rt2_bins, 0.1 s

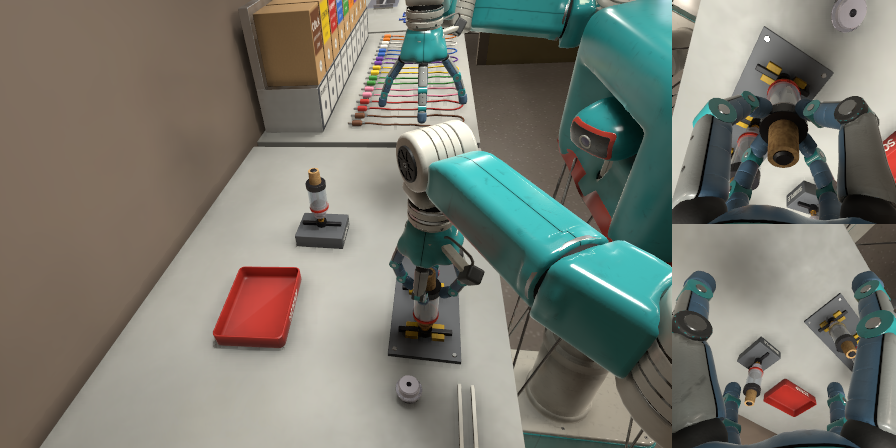R 417 -48 257, 0 0 -100, 0 100 0, 126, tips 0 -73 123, 72 0 123, 0 72 123, -72 0 123. L 404 287 118, 0 0 -100, 27 96 0, 32, tips 0 22 122, 22 0 122, 0 -24 122, -23 0 122. Base. Camera 425 689 564, 19 -76 -63, -98 -16 -10

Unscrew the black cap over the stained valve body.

0 128 128 128 128 128 128 0 128 128 128 128 128 128 128 128 128 128 128 128 128 128 128 128 128 151 220 128 128 128 128 128 128 128 128 128 128 128 128 128 128 128
